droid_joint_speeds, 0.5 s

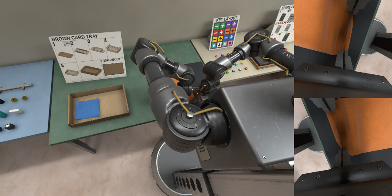R joints 78 3 -117 112 -64 -24 103, 347 -33 797, 3 8 -100, 100 7 3, 2. L joints 79 10 -121 120 -60 -29 109, 336 83 797, 4 -11 -99, -100 -7 -3, 3. Torso joints 772. Base. Camera -16 389 1606, 47 -12 -88, -18 -98 4

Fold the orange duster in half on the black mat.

[0.01, 0.00, 0.01, 0.01, -0.01, 0.00, 0.02, 0.97, 0.01, 0.00, 0.00, 0.02, 0.00, -0.01, 0.01, 1.00, 0.001, 0.000, 0.000, 0.000]
